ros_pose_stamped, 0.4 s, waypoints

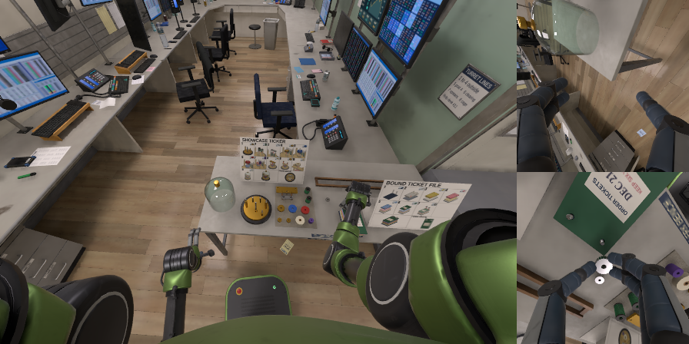R 481 -532 97, -3 4 -100, -62 78 5, 16, tips 0 -17 145, 12 15 146, -12 15 146. L 326 242 176, 70 7 -71, -71 -6 -70, 98, tips 0 58 145, 12 -57 146, -12 -57 147. Base. Camera 105 -8 989, 58 -5 -81, -9 -100 0
right_pose: {position: {x: 0.4808, y: -0.5321, z: 0.0969}, orientation: {x: 0.328, y: -0.944, z: -0.023, w: 0.006}}
right_gripper: {position: 0.0156}
right_thumb: {thumb_x: 0.0000, thumb_y: -0.0174, thumb_z: 0.1447}
right_index: {index_x: 0.0115, index_y: 0.0153, index_z: 0.1457}
right_middle: {middle_x: -0.0115, middle_y: 0.0152, middle_z: 0.1461}
left_pose: {position: {x: 0.3263, y: 0.2415, z: 0.1762}, orientation: {x: -0.683, y: 0.625, z: -0.253, w: 0.280}}
left_gripper: {position: 0.0978}
left_thumb: {thumb_x: 0.0000, thumb_y: 0.0581, thumb_z: 0.1454}
left_index: {index_x: 0.0115, index_y: -0.0570, index_z: 0.1465}
left_middle: {middle_x: -0.0115, middle_y: -0.0566, middle_z: 0.1467}
base: {forward: 0.0000, left: 0.0000, turn_left: 0.000}

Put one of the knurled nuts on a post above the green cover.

right_pose: {position: {x: 0.4605, y: -0.5486, z: 0.0952}, orientation: {x: 0.328, y: -0.944, z: -0.023, w: 0.006}}
right_gripper: {position: 0.0009}
right_thumb: {thumb_x: 0.0000, thumb_y: -0.0040, thumb_z: 0.1394}
right_index: {index_x: 0.0115, index_y: 0.0044, index_z: 0.1418}
right_middle: {middle_x: -0.0115, middle_y: 0.0022, middle_z: 0.1412}
left_pose: {position: {x: 0.3263, y: 0.2413, z: 0.1763}, orientation: {x: -0.683, y: 0.625, z: -0.254, w: 0.280}}
left_gripper: {position: 0.0986}
left_thumb: {thumb_x: 0.0000, thumb_y: 0.0586, thumb_z: 0.1453}
left_index: {index_x: 0.0115, index_y: -0.0576, index_z: 0.1464}
left_middle: {middle_x: -0.0115, middle_y: -0.0566, middle_z: 0.1466}
base: {forward: 0.0001, left: -0.0001, turn_left: 0.000}
